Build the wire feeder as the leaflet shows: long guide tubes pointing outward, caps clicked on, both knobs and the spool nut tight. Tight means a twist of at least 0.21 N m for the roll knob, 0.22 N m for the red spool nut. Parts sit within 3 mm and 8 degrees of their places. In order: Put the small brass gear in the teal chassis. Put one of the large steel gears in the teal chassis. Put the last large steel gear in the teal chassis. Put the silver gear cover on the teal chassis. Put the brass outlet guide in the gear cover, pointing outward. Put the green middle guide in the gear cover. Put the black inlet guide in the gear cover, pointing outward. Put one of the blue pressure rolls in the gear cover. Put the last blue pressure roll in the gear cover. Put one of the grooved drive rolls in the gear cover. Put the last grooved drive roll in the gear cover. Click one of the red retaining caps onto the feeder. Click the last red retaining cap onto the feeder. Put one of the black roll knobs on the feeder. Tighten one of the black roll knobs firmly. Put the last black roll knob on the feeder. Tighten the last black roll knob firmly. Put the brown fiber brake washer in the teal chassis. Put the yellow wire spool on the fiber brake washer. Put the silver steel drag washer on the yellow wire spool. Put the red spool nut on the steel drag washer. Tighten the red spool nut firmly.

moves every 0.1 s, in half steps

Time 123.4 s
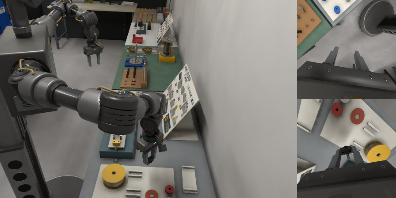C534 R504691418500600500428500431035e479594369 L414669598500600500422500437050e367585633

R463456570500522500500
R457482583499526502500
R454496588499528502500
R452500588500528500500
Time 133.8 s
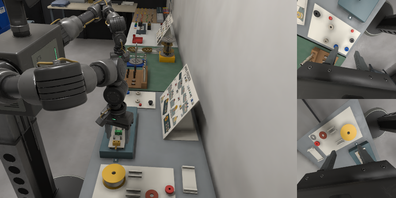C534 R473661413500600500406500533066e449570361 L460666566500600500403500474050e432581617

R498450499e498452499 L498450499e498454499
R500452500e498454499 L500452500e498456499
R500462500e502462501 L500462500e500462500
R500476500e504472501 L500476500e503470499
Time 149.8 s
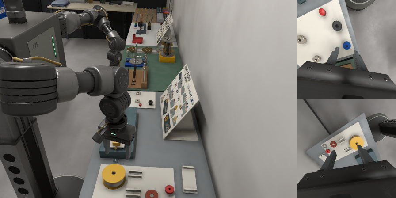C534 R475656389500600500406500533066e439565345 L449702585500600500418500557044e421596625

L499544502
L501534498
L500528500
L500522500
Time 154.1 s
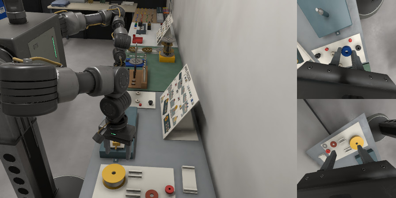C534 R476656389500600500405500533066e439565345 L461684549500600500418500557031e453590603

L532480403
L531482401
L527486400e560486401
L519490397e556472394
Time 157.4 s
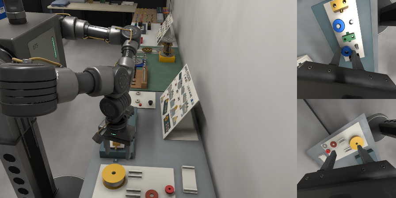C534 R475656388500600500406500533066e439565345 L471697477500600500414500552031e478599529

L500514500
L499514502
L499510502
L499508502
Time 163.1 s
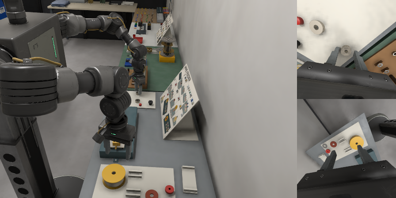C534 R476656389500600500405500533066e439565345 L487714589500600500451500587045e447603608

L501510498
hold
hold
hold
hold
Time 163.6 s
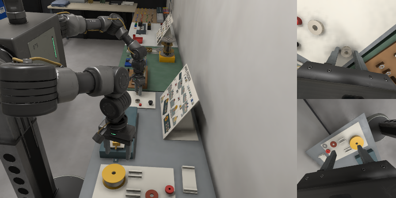C534 R476656389500600500405500533066e439565345 L487716589500600500451500587045e447603607

hold
L500500500500500500496
hold
L500500500500500500496
L498500499500500500496
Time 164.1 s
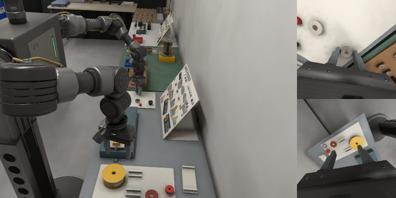C534 R476656389500600500405500533066e439565345 L487716589500600500451500587041e447603607

hold
L500500500500500500496
L500500500500500500496
hold
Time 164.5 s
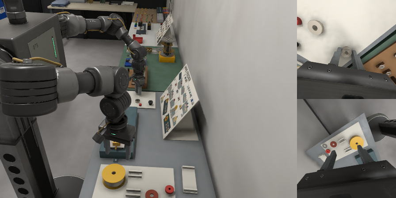C534 R476656389500600500405500533066e439565345 L487716589500600500451500587033e447603607

L500500500500500500496
hold
L500500500500500500496
hold
L500500500500500500496
hold
L500500500500500500505
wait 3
L500488500
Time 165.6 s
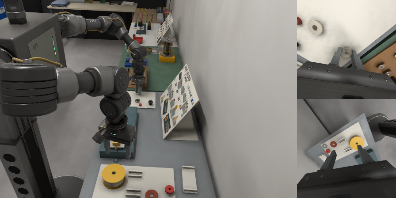C534 R476657389500600500405500533066e439565345 L487716589500600500451499587031e447603607

L500476500
L500462500
L498452499
L499436496
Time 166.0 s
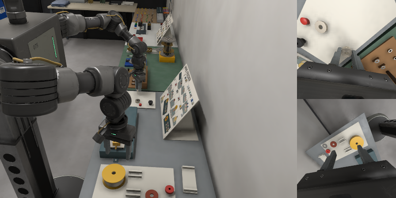C534 R476657389500600500406500533066e439565345 L487707589500600500451500587031e445599610

L497426489
L491420468e491456510
L484426443
L479444420499502502500
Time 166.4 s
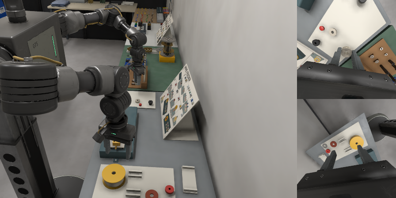C534 R475656389500600500405500533066e440564345 L485691580500600500451500587031e443591612

L474466408
L474478402e536488471
L475482400
L472482401
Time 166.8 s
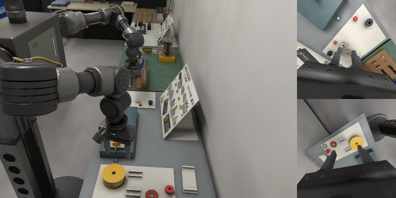C534 R476657389500600500406500533066e440565345 L480687562500600500452499588031e450589606

L472480401498502499500
L472480401e550490440
L473480399
L474482402
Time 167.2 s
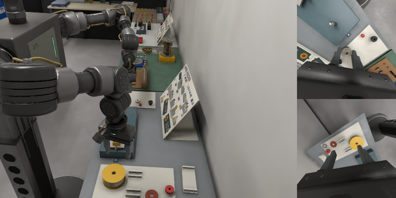C534 R475656389500600500406500533066e439565345 L473682538500600500452500588031e461587594

L475484400
L478488401
L482490398500502500500e549492402
L483494398
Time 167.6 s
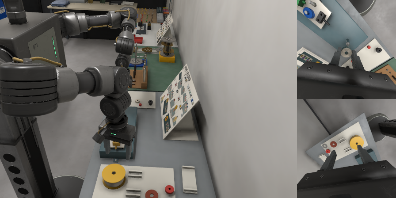C534 R476656389500600500405500533066e439565345 L469680517500600500453500588031e472586575

L484498397
L486498397e530496392
L488498396e522478381
L490498398500502500500
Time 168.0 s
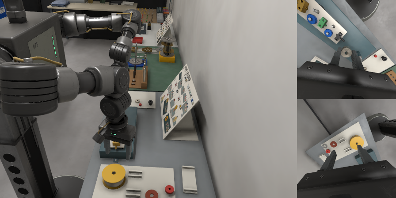C534 R476656389500600500405500533066e440564345 L466680497500600500453500588031e478584550

L488500398e508492394
L487500400
L489498400
L489500407
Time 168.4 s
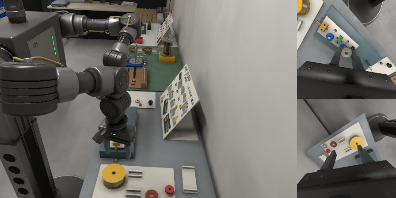C534 R476657388500600500406500533066e440564345 L464680476500600501454499589031e478584528

L490504417498502499500
L492516432
L495526448
L497534468
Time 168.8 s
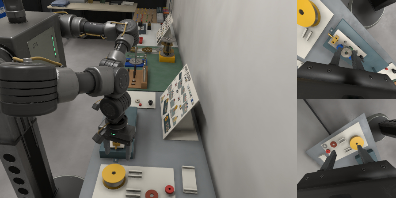C534 R475657388500600500406500533066e440564345 L462684460500600500455500589031e476588513

L498536485
L499532496
L500528500
L499522502
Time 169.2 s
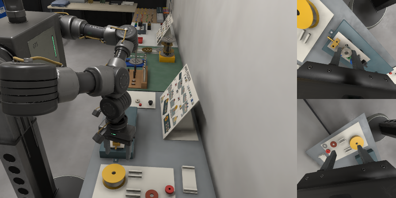C534 R476657389500600500405500533066e440564345 L462691459500600500455500589031e475593511

L499518502
L500514500
L498512499
hold
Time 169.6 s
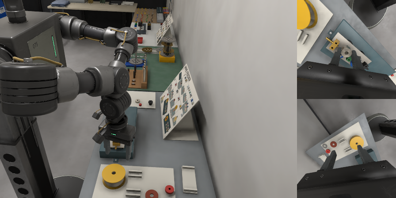C534 R476657388500600500406500533066e440564345 L462694458500600500454500589031e475596511

hold
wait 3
L501502503500498500500
L501504503
L501506503500498500500
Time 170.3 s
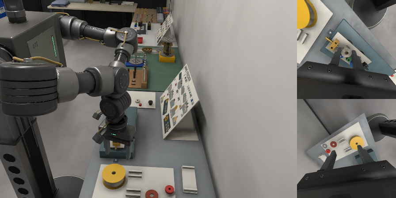C534 R476657388500600500406500533066e440564345 L462694459500600500454500589031e475597511

L500508500500498500500
L500512500e499502496
L500516500
L500516500
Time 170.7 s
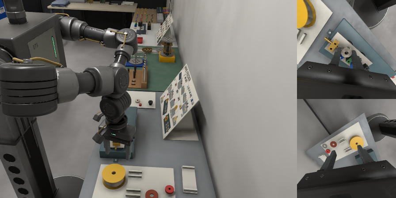C534 R475657389500600500405500533066e439565345 L462696459500600500453500588031e475598510

L500514500
L500514500
L502512501
L502510501
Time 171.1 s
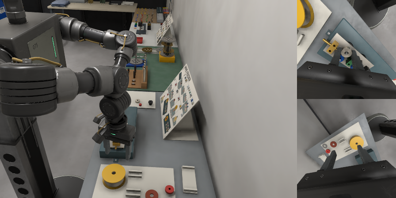C534 R475656388500600500406500533066e439565345 L462700459500600500453500588031e474600510

L501506503
L501504503
hold
hold
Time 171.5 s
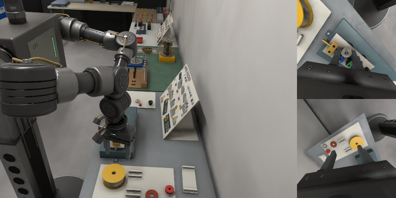C534 R475657388500600500406500533066e439565345 L462701459500600500453500588031e474601510

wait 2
L501500503500500500514
L501500503500500500503
hold
L501500498500500500496
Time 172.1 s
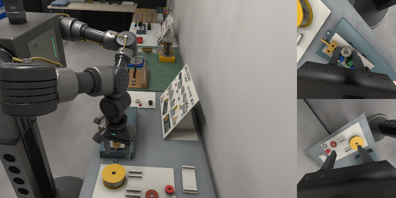C534 R476656389500600500405500533066e439565345 L462701459500600499453500588034e475601510

hold
hold
hold
hold
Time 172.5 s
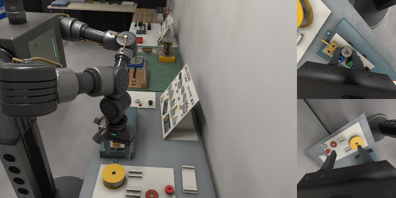C534 R476657388500600500405500533066e439565345 L462701459500600500453500588034e474601510

L499498502500500500503
L500500500500500500496
L500500500
hold
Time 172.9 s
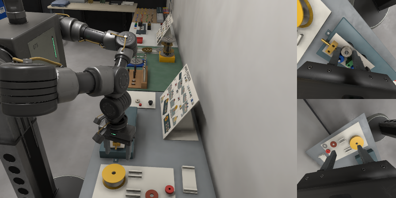C534 R476657388500600500405500533066e439565345 L462701459500600500453500588036e474601510

hold
L500488500
L500476500
L500466500500500500503
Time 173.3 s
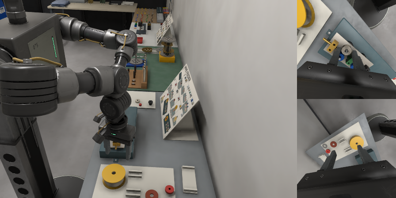C534 R476657388500600500406500533066e439565345 L462698459500600500453500588036e475599510

L499458502
L501442504500498500500
L503430511500494500497
L506436535502484501500
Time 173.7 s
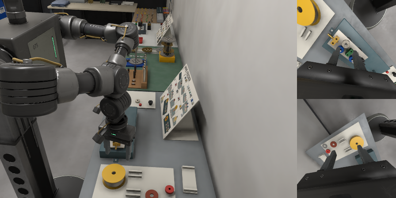C534 R476657388500600500406500533066e439565345 L462687460500600500451500587039e476591513

L508450561502472501500
L508472574500466500500e513476573
L509490578500464500500
L509498578500464500500
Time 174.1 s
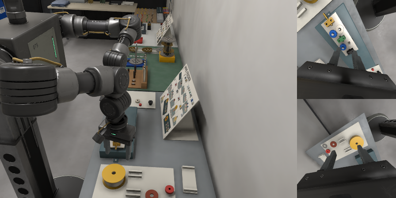C534 R476657389500600500405500533066e439565345 L464680476500600500430500571036e478585527

L508500576500464500504
L507500578501464503500
L509500580501464503505
L509498578500466500500
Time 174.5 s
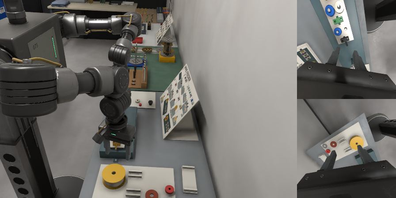C534 R476657388500600500406500533066e439565345 L467679493500600500414500550041e479586545

L509498578500464500500e488494578
L509498578500464500500
L509500578502464501503
L510502576502464501500
